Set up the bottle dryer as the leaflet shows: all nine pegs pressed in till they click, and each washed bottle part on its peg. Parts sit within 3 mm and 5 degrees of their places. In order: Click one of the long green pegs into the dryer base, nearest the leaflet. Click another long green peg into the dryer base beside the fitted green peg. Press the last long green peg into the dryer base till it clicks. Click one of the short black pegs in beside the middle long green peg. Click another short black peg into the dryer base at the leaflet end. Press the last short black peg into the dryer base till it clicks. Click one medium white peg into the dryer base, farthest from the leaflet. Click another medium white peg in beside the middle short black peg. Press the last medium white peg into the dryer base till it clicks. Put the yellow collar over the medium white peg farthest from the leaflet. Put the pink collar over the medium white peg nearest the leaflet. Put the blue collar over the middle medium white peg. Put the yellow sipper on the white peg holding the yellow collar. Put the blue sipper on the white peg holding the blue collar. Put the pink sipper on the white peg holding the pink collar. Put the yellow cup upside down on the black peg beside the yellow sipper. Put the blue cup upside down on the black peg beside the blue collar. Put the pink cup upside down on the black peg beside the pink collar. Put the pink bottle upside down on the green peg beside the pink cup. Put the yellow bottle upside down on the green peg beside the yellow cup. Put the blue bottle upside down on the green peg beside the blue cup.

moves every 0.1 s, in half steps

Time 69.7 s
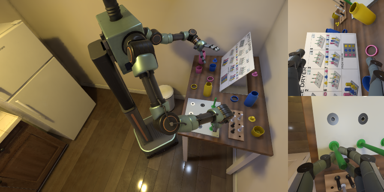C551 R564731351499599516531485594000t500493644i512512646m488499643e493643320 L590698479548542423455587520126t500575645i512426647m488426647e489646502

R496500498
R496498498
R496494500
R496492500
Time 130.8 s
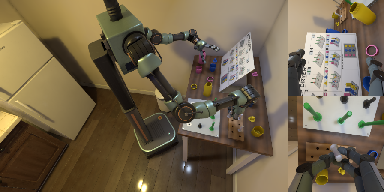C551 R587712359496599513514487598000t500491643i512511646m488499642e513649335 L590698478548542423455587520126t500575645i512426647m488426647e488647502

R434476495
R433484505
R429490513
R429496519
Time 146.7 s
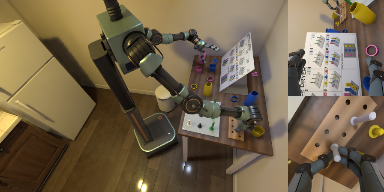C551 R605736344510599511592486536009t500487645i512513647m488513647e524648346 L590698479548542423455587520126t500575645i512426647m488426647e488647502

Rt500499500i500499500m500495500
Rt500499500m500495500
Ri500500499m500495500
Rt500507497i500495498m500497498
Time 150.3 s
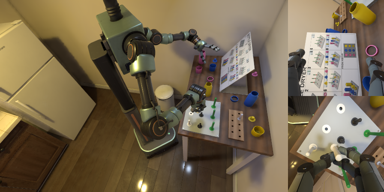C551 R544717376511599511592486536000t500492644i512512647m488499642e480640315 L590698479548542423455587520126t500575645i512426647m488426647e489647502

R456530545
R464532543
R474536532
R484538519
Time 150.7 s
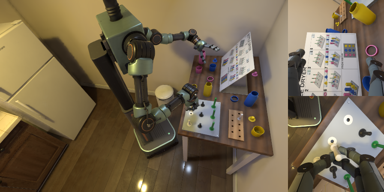C551 R537725383510599511592486536000t500492644i512512647m488499642e466654330 L590698479548542423455587520126t500575645i512426647m488426647e489646502

R493532510
R496522503
R496512498
hold
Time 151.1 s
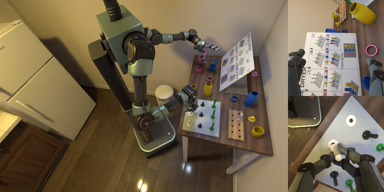C551 R536729384510599511592486536000t500492644i512512647m488499642e463657336 L590698479548542423455587520126t500575645i512426647m488426647e489646502

hold
hold
Rt500515493i500478489
R497502501502500501500
R497508501504500500500
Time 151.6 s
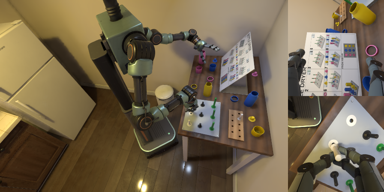C551 R536729384510599511592486536000t500492644i512512647m488499642e463657335 L590698479548542423455587520126t500575645i512426647m488426647e489646502

R497510501
R496510500
R497510501
R498508499
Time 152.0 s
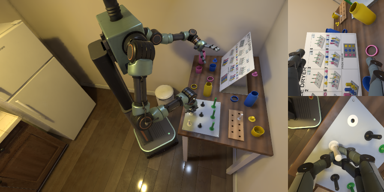C551 R536732384510599513592486536000t500492645i512512647m488499642e462658336 L590698479548542423455587520126t500575645i512426647m488426647e489646502

R498506499
R496504498
R496504500
R497504501
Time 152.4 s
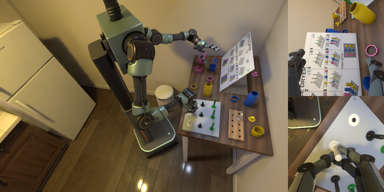C551 R536734384510599513592486536000t500492645i512512647m488499642e462658337 L590698479548542423455587520126t500575645i512426647m488426647e489646502

R497506501
R497506501
R497506501
R500506500
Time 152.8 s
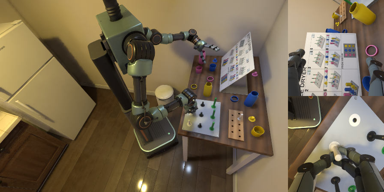C551 R536735384510599513592486536000t500492645i512511647m488499642e462658338 L590698479548542423455587520126t500575645i512426647m488426647e489646502

R500508500
R498498499
hold
hold
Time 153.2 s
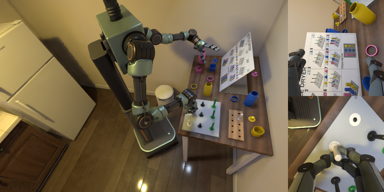C551 R536735384510599513592486536000t500492645i512511647m488499642e462658338 L590698479548542423455587520126t500575645i512426647m488426647e489646502

hold
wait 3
R497500501
R497502501
R497504501
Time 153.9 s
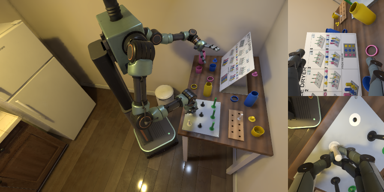C551 R536735384510599513592486536000t500492645i512511647m488499642e462658338 L590698479548542423455587520126t500575645i512426647m488426647e489646502

R497506501
R497508501
R496510498
R496510498t500514493i500477488
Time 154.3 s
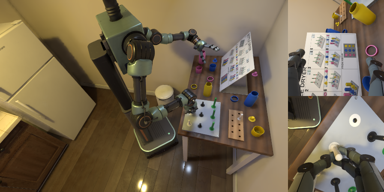C551 R536735384511599513592485536000t500493644i512512647m488499642e462659338 L590698479548542423455587520126t500575645i512426647m488426647e489646502

R496512498
R498512499
R499512497
R499512497
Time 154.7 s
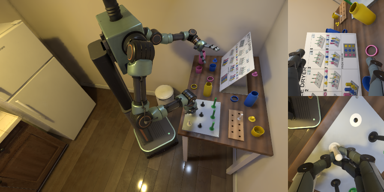C551 R536737384511599513592485536000t500493644i512511646m488499642e462659339 L590698479548542423455587520126t500575645i512426647m488426647e489646502

hold
R496510498
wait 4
R496508498
R496504498
R496500498
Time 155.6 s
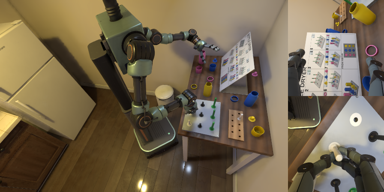C551 R536737384511599513592485536000t500493644i512512646m488499642e462659339 L590698479548542423455587520126t500575645i512426647m488426647e489646502

R496498500
R496496500
R496494498
R496494498
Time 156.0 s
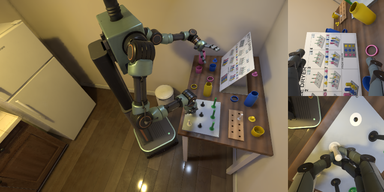C551 R536736384510599513592486536000t500492644i512511646m488499642e462659338 L590698479548542423455587520126t500575645i512426647m488426647e489647502

R497494501
hold
hold
hold
R497498501
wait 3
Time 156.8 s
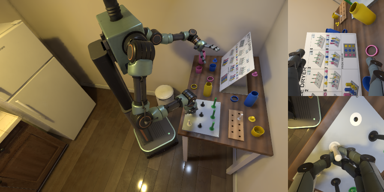C551 R536736384510599513592486536000t500492645i512511646m488499642e462659338 L590698479548542423455587520126t500575645i512426647m488426647e489647502

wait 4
Rt500510495i500483492m500496498
Rt500503499i500495498m500499499
Rt500499500i500501500m500501500
Rt500498500i500502500m500502500
Rt500497500i500503500m500503500
Rt500495500i500504500m500506501
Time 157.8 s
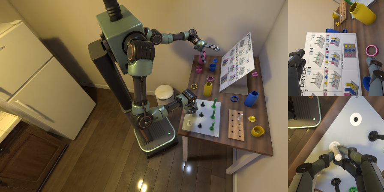C551 R536736384510599513592486536002t500489645i512515647m488502642e462659338 L590698479548542423455587520126t500575645i512426647m488426647e489647502

Rt500487500i500510499m500516502
Rt500489500i500507500m500516503
Ri500504500m500513503
Rm500508502
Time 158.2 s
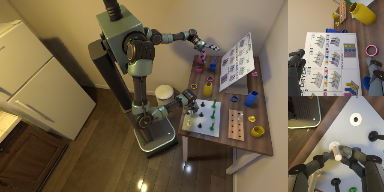C551 R536736384510599513592486536025t500478645i512522646m488518646e462659338 L590698479548542423455587520126t500575645i512426647m488426647e489646502

hold
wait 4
R500500500
hold
hold
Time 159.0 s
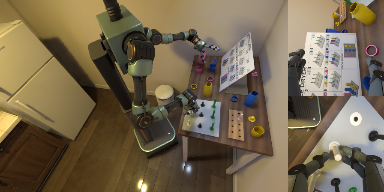C551 R536736384510599513592486536027t500477645i512522646m488520646e462659338 L590698479548542423455587520126t500575645i512426647m488426647e489646502

R497496501
R497486501
R496472500
R496460500
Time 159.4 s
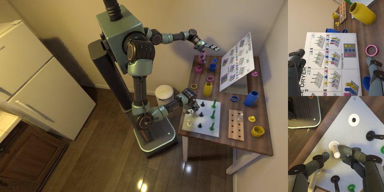C551 R536734384510599513592486536027t500477645i512522646m488520646e462658337 L590698479548542423455587520126t500575645i512426647m488426647e489646502

R498452499
R510442498
R526436497
R544440497
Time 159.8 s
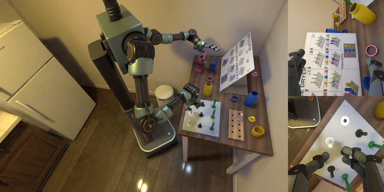C551 R540720383511599513592486536027t500477645i512522646m488520646e468654329 L590698479548542423455587520126t500575645i512426647m488426647e489646502

R554452493
R563462493
R566470492
R567478490
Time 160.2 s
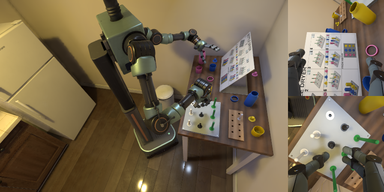C551 R555713382510599513592486536027t500477645i512522646m488520646e482651326 L590698479548543423455587520126t500575645i512426647m488426647e489647502

R569486487
R571492481
R570494479498504499500
R569496476498506499500
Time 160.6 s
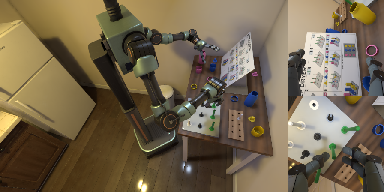C551 R571711377510599512593486534027t500477645i512522646m488520646e493652329 L590698479548543423455587520126t500575645i512426647m488426647e489647502

R568496475498506499500
R567496477498506499500
R568496479498506499500
R566498479498506499500
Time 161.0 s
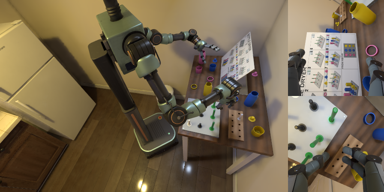C551 R586711372510599511595487530027t500477645i512522646m488520646e504653335 L590698479548543423455587520126t500575645i512426647m488426647e489647502

R565500476
R565506476498502499500
R568510475
R564514478
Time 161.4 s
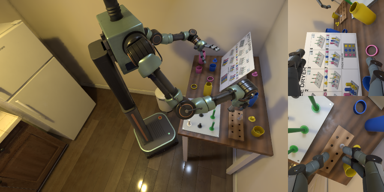C551 R601714366510599510595487529027t500477645i512522646m488520646e515653343 L590698479548543423455587520126t500575645i512426647m488426647e488647502

R560518478
R545524484
R531528491
R514528498
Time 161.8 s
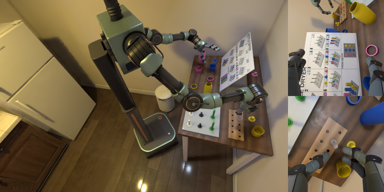C551 R611720363510599510595487529027t500477645i512522646m488520646e524650351 L590698479548543423455587520126t500575645i512426647m488426647e488647502

R503522499
R497510501
R495502502
hold
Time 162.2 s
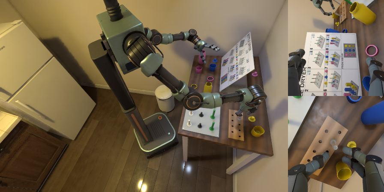C551 R611722363510599510595487529027t500477645i512522646m488520646e525650353 L590698479548542423455587520126t500575645i512426647m488426647e488647502

hold
R497502501t500499500
R498508504t500503499i500497499m500498499
R498514504501502498500t500502500i500498500m500499500
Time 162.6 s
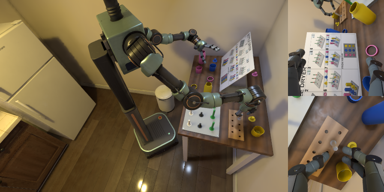C551 R611724363510599510595487529026t500477645i512521646m488520646e526650353 L590698479548542423455587520126t500575645i512426647m488426647e488647502

R498520504t500505499i500496499m500496499
R499528502t500511496i500491497m500491497
R499532502t500501500i500498500m500499500
R498528504t500496502i500503501m500503501
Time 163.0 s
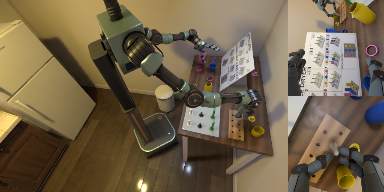C551 R612731364511599510595486528014t500484643i512516645m488515645e527650356 L590698479548542423455587520126t500575645i512426647m488426647e488647502

R498522504i500505502m500506502
R497516501
R496510500
hold
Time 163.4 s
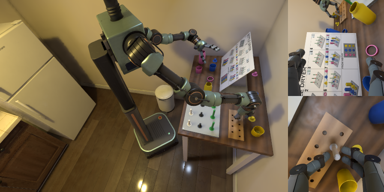C551 R612735364511599510595486528023t500479645i512519646m488520646e529650359 L590698479548542423455587520126t500575645i512426647m488426647e488647502

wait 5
R495496502
hold
hold
hold
R496496498t500502500i500499500m500499500
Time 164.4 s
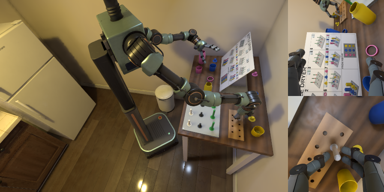C551 R612735364511599510595486528023t500479645i512519646m488520646e529650359 L590698479548542423455587520126t500575645i512426647m488426647e488647502

Rt500506498i500496499m500496499
Rt500505500i500495500m500496500
Rt500504500
Rt500503501i500496501m500497501
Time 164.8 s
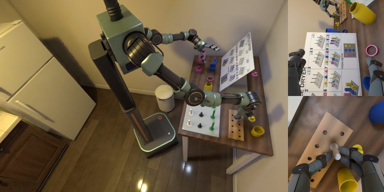C551 R612735364511599510595486528015t500484645i512515646m488517646e529650358 L590698479548542423455587520126t500575645i512426647m488426647e488647502

Rt500504500i500496500m500496500
Rt500504500i500495500m500496500
Rt500504500i500495500m500495500
Rt500499500i500499500m500496500
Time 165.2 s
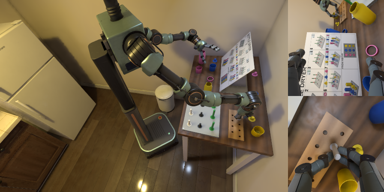C551 R612735364511599510595486528007t500488645i512512647m488512646e529650358 L590698479548542423455587520126t500575645i512426647m488426647e488647502

Rt500499500m500496500
Ri500500499m500495500
hold
Rm500495500
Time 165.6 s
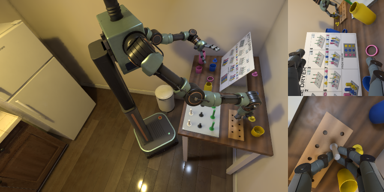C551 R612735364511599510595486528006t500487645i512512647m488507647e529650358 L590698479548542423455587520126t500575645i512426647m488426647e488647502

Rt500507497i500494498m500496498
R496496500t500515493i500488495m500492495
Rt500512495i500490496m500494496
Rt500509496i500489496
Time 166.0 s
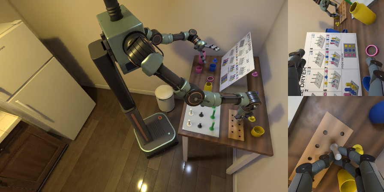C551 R612735364511599510595486528000t500491644i512512646m488501643e528650358 L590698479548542423455587520126t500575645i512426647m488426647e488647502

Rt500508497
Ri500488495
R496488500t500509496i500487495
R496476500m500497499
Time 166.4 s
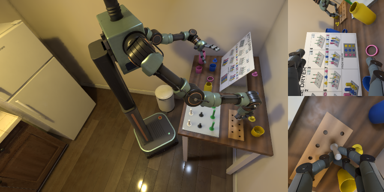C551 R611733364511599510595486528000t500491644i512511646m488501643e528650358 L590698479548542423455587520126t500575645i512426647m488426647e488647502

R497464501t500510496i500486495
R497454501t500510495
R492442503t500511495i500486494m500496498
R485436508i500485493
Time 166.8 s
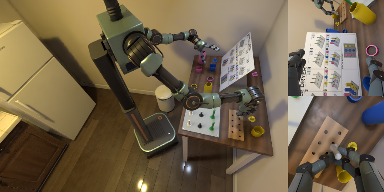C551 R611723364512599510595486528000t500491644i512511647m488500643e525651353 L590698479548542423455587520126t500575645i512426647m488426647e488647502

R469446518t500513494i500484493m500495498
R454462527t500515493i500482492m500494497
R444470533t500516491i500481491m500493496
R445474536t500516492m500493496
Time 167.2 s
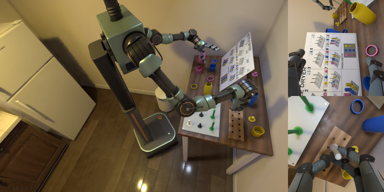C551 R601715370512599510595486528000t500491644i512511647m488499643e516654346 L590698479548542423455587520126t500575645i512426647m488426647e488647502

R444478537i500480491
R442480537
R444482533500496500500
R441484529500490500500
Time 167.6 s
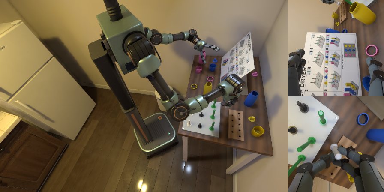C551 R591712376512599510595486529000t500491644i512511647m488498642e508656343 L590698479548542423455587520126t500575645i512426647m488426647e489647502

R437490525501480503500
R436494522501472503500
R436498522500468500500
R436500522500468500500
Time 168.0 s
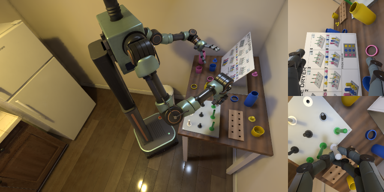C551 R576711382509599512586486549000t500491644i512511647m488498642e499657338 L590698479548542423455587520126t500575645i512426647m488426647e489647502

R435500524500468500500
R435500524499470502500
R440504527499478502500
R445510531500486500500
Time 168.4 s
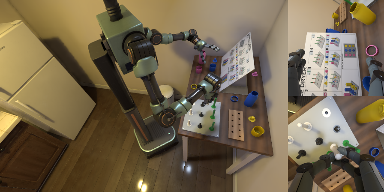C551 R562712388506599513575487564000t500491644i512511647m488498642e491659338 L590698479548542423455587520126t500575645i512426647m488426647e489647502

R444516537
R445520540
R448522544
R450526544
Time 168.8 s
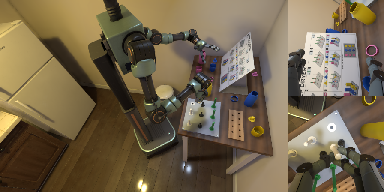C551 R552716395506599513574487566000t500492644i512511647m488498642e479665347 L590698479548542423455587520126t500575645i512426647m488426647e489647502

R456526545
R460530545i500479490
R473532533
R483536521
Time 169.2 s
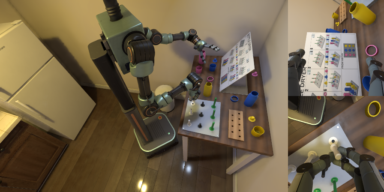C551 R544724405506599513574487566000t500492644i512511647m488498642e469669361 L590698479548542423455587520126t500575645i512426647m488426647e489647502

R491530509
R496522503
R498510499
hold
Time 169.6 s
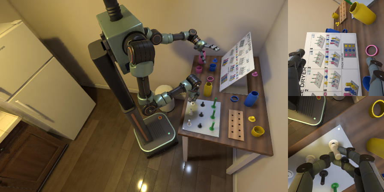C551 R544728406506599513574487566000t500492644i512511647m488498642e467669364 L590698479548542423455587520126t500575645i512426647m488426647e489647502

hold
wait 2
Rt500515493i500479489
R498500499
hold
